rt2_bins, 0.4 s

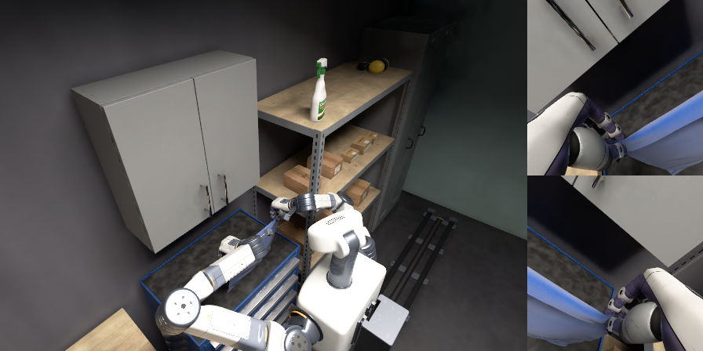R 466 -192 294, 24 0 -97, 97 -1 24, 0, tips 13 41 125, 21 53 126, 4 55 126, -12 47 122, -28 49 109. L 466 85 294, 23 0 -97, -97 0 -23, 1, tips 14 -38 125, 20 -54 126, 4 -53 126, -12 -47 122, -27 -49 109. Base. Camera -165 576 1252, 55 -60 -59, -75 -66 -2

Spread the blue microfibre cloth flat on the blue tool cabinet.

0 125 129 137 128 127 128 255 128 128 128 128 128 128 128 128 128 128 128 128 128 128 128 125 128 137 128 126 128 255 128 128 128 128 128 128 128 128 128 128 128 128 128 128 128 128 128 128
